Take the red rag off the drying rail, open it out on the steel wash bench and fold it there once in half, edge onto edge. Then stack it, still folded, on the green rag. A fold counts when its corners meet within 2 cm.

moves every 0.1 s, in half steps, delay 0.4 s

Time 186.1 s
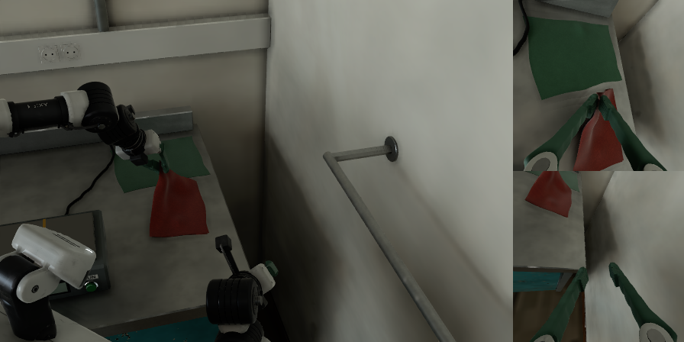C536 R507720460518560578581446523044e548735371 L443728564530582549595469494002e360647486

L485498529
hold
hold
hold
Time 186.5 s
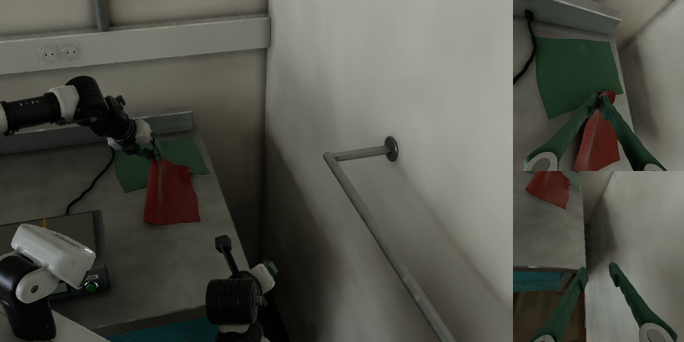C536 R507720460518560578581446523044e548735371 L437725575532579553594466494002e357649486

hold
hold
hold
hold
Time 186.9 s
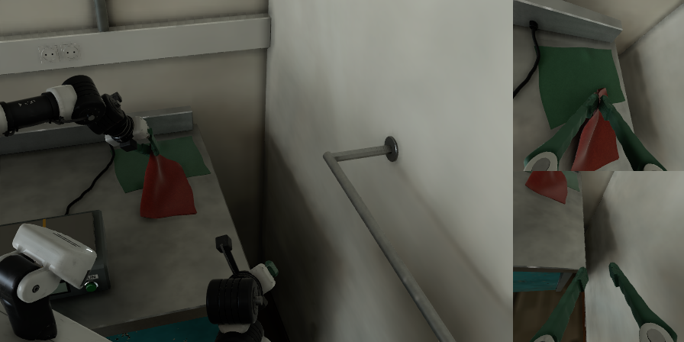C536 R507720460518560578581446523044e548735371 L435725579531577555594466495002e357650486

hold
hold
hold
hold
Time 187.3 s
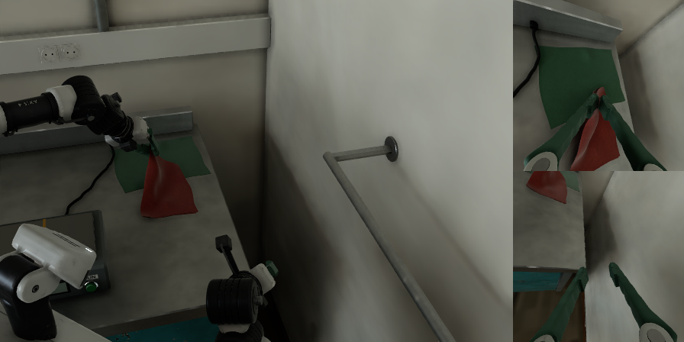C536 R507720460518560578581446523044e548735371 L435725579531577555594466495002e356650486

hold
hold
hold
hold
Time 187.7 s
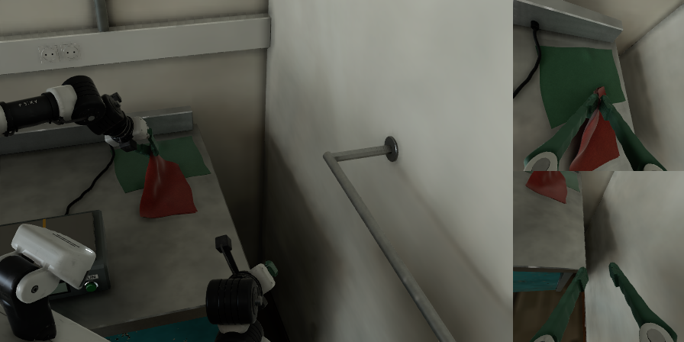C536 R507720460518560578581446523044e548735371 L435725578531578555594466495002e357650486

hold
hold
hold
hold
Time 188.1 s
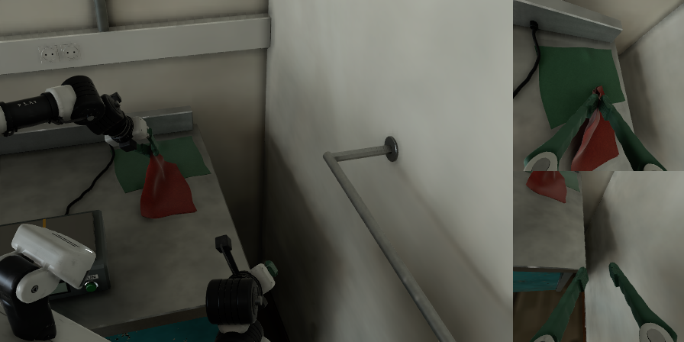C536 R507720460518560578581446523044e548735371 L435725578531577555594466495002e357650486

hold
hold
hold
L489506523502500499500
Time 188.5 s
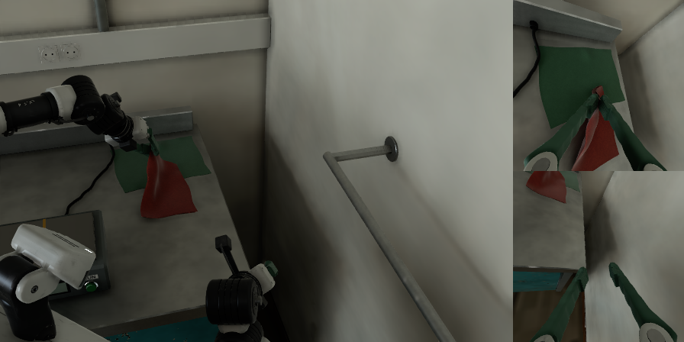C536 R507720460518560578581446523044e548735371 L435725578531577555594466495002e357650486

L482512545504498499500
L477518553506498498500
L476518551506498498500
L476518549507498495500
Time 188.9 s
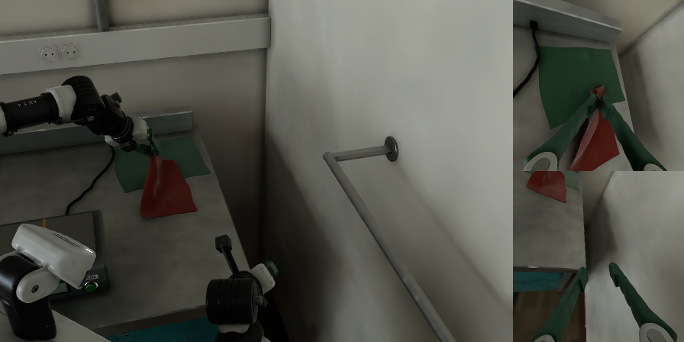C536 R507720460518560578581446523044e548735371 L435725578531577555594466494002e356650486

L476520549507498495500
L478522551506498493500
L476526549506498493500
L478524544506498493500
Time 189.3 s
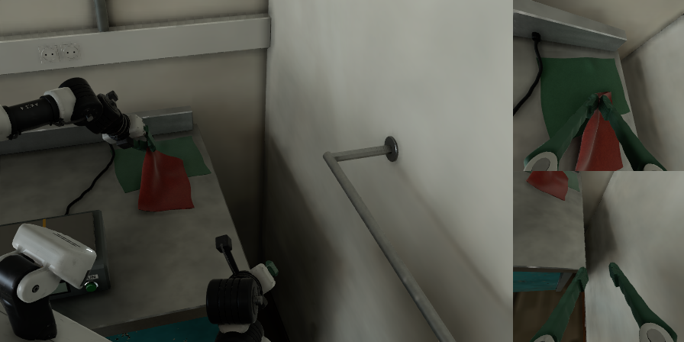C536 R507720460518560578581446523044e548735371 L431728589532575558593464494002e358655488

L477522542506498493500
L480520537504498494500
L483524534502498495500
L483524530502498495500
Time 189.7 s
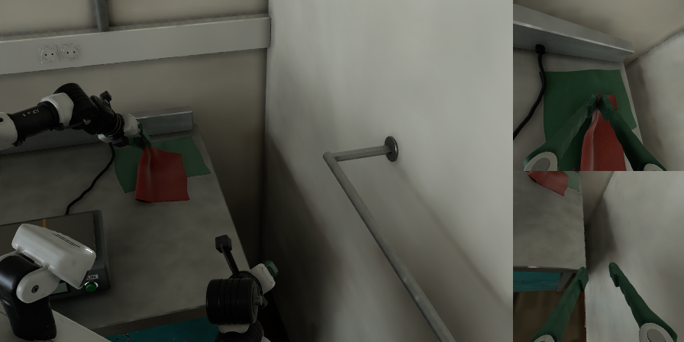C536 R507720460518560578581446523044e548735371 L426732598534572561592462495002e360661489

L483520528502498495500
L486520526502500493500
L486522524500500494500
R501502502 L491516516
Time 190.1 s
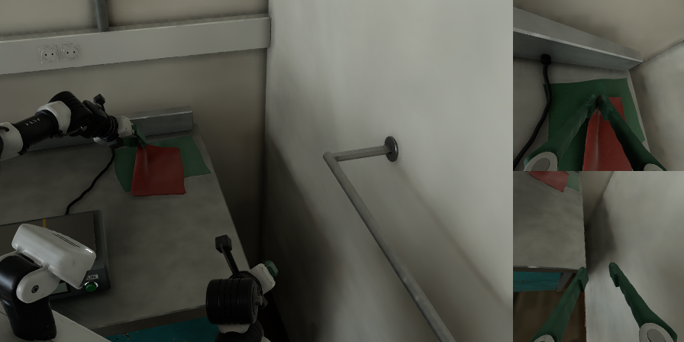C536 R507720460518560578581446523044e548735371 L421738607536569563590457495003e362669490

hold
hold
hold
hold
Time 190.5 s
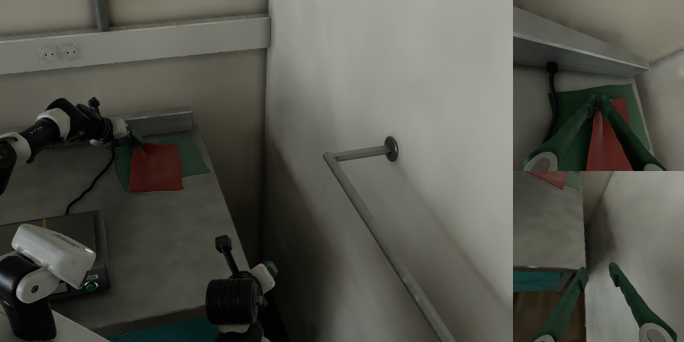C536 R507720460518560578581446523044e548735371 L417742612539567564588453495002e367676490

hold
hold
hold
L500500500502500499500
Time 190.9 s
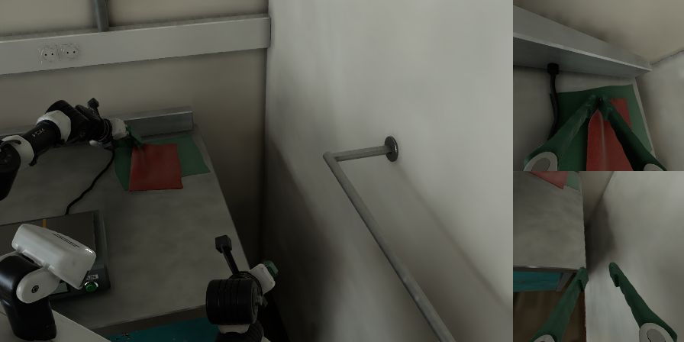C536 R507720460518560578581446523044e548735371 L417742613539566564588453495002e368677490

hold
hold
hold
hold
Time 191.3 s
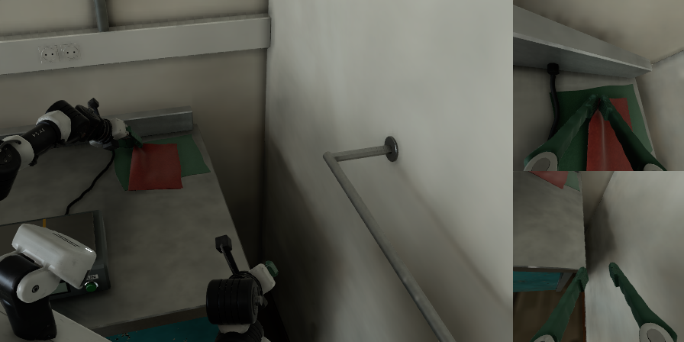C536 R507720460518560578581446523044e548735371 L417742613539566564588453495002e368677490

hold
hold
hold
L498496501500500500510
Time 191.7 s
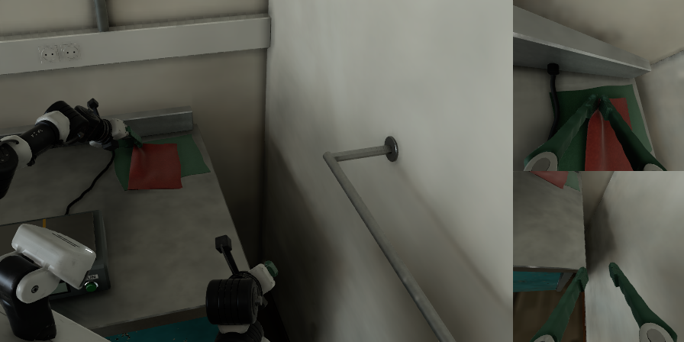C536 R507720460518560578581446523044e548735371 L417742613539566564588453494002e367677490

L498494501500500500516
L497492499
L497490499500500500519
L497488497
L495488498500500500505
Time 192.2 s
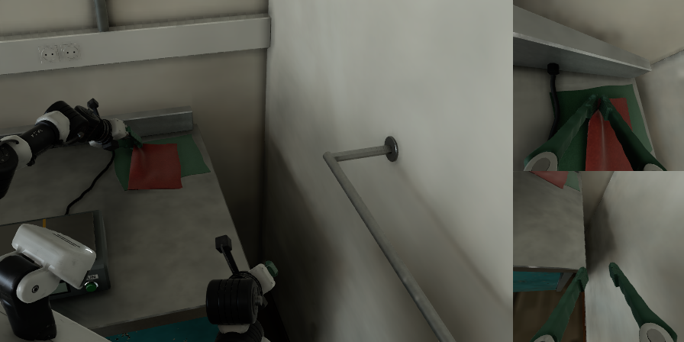C536 R507720460518560578581446523044e548735371 L416742613539566564588453494002e367677490

L490484497
L487482494
L485478488498500501500
L484474485499500503507
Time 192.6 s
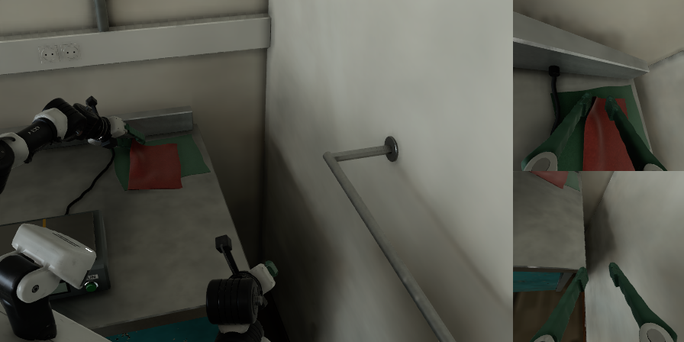C536 R507720460518560578581446523044e548735371 L416740613539566564588453494028e365675490

L488468479499502503500e462460495
L488464473498502505504e464454494
L491458463496502508500e463450492
L496454455495502508500e464446488
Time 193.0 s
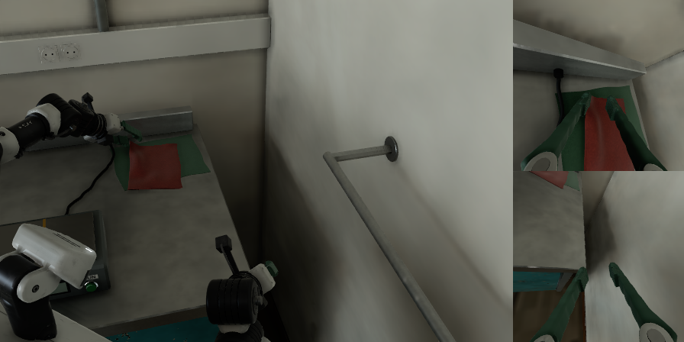C536 R507720460518560578581446523044e548735371 L414737612539566565588453495031e359671490

L496452444493502509500
L496454437491504512500
L494450432490504512500e471460485
L496450427488504513503
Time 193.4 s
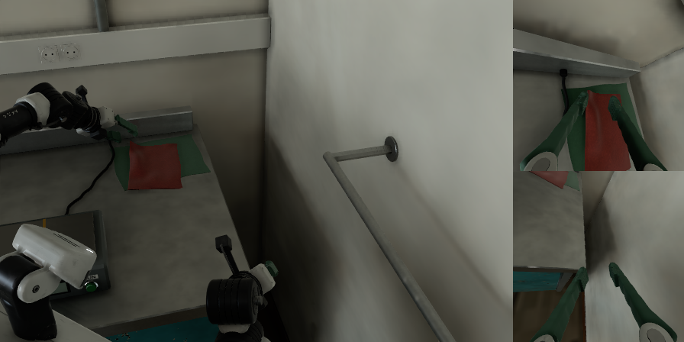C536 R507720460518560578581446523044e548735371 L411728606537568563590456494042e351662488

L497450422487504511503
L496448420485504512503e484466485
L494448419486504514500
L496452427488504513500
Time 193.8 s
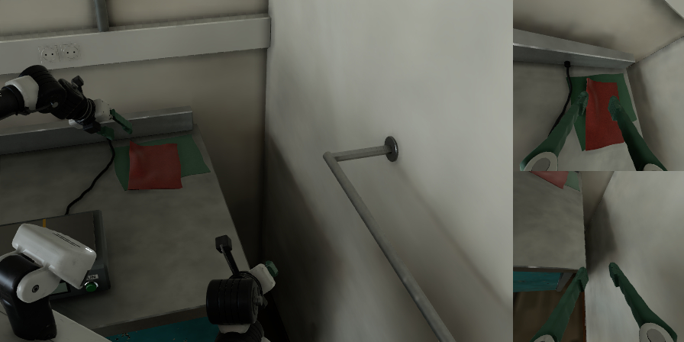C536 R507721460518560578581446523044e548735371 L410718592533574559593463494042e343651485

L500472453490504508500
hold
L500502500
hold
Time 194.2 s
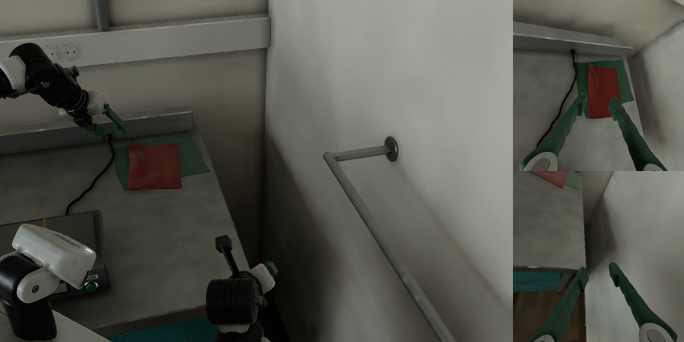C536 R507720460518560578581446523044e548735371 L409707575528581552595471495045e338644481

hold
hold
hold
hold
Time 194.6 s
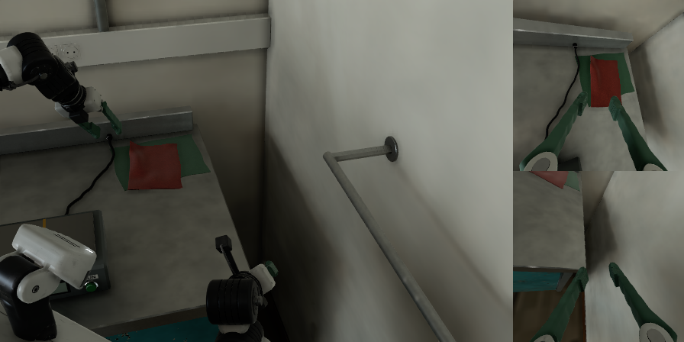C536 R507721460518560578581446523044e548735371 L409703570526584548596474494045e338640480

hold
hold
hold
hold
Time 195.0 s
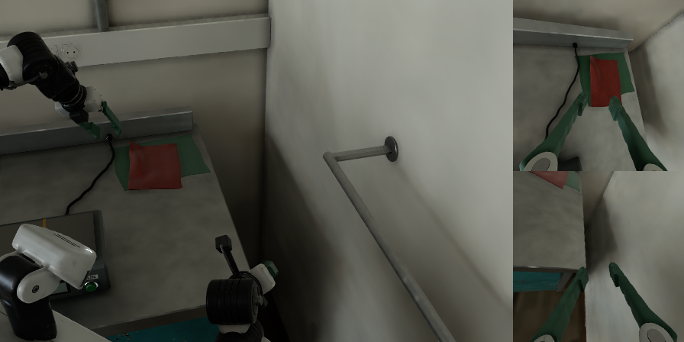C536 R507720460518560578581446523044e548735371 L409703569526584548596474494045e338640480

hold
hold
hold
hold
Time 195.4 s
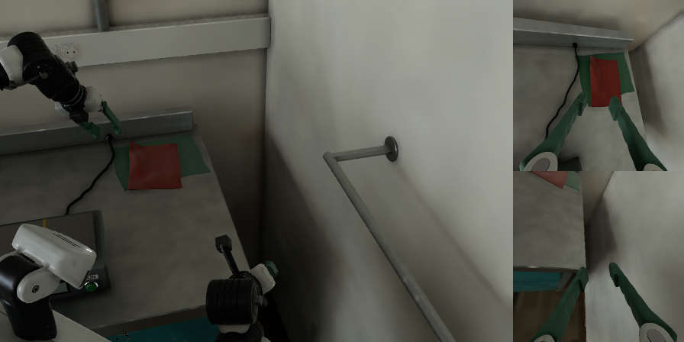C536 R507720460518560578581446523044e548735371 L409703569526584548596474494045e338640480

hold
hold
hold
hold
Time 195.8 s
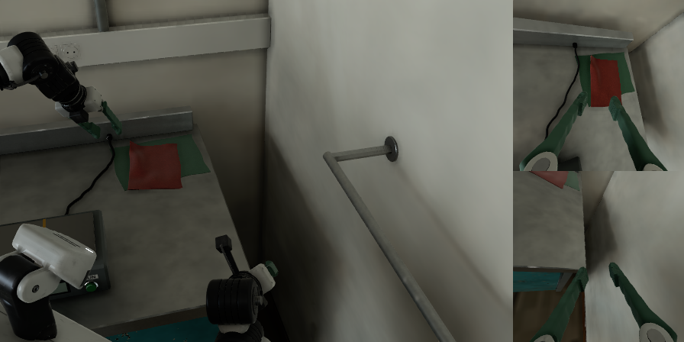C536 R507720460518560578581446523044e548735371 L409703569526584548596474494045e338640480

done
